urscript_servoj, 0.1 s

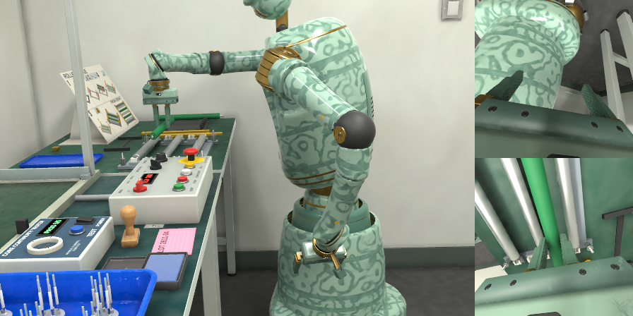R joints 105 7 -83 79 126 -118 13, 561 8 849, 0 -1 -100, 99 14 0, 24. L joints -49 43 -19 96 141 -21 30, 28 259 485, 23 -59 -77, 93 37 -1, 110. Torso joints 166. Base. Camera -81 1602 1165, 23 -94 -25, -97 -22 -4
servoj([1.8250, 0.1301, -1.4541, 1.3747, 2.1940, -2.0606, 0.2184]) # right
rq_move(198) # right
servoj([-0.8477, 0.7585, -0.3257, 1.6792, 2.4619, -0.3700, 0.5288]) # left
rq_move(0) # left
set_torso([0.166])
set_base([0.000, 0.000, 0.0000])

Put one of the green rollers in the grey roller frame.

servoj([1.7882, 0.1209, -1.4533, 1.3712, 2.1428, -2.0364, 0.1917]) # right
rq_move(219) # right
servoj([-0.8482, 0.7569, -0.3246, 1.6785, 2.4622, -0.3713, 0.5276]) # left
set_base([0.000, 0.000, 0.0003])
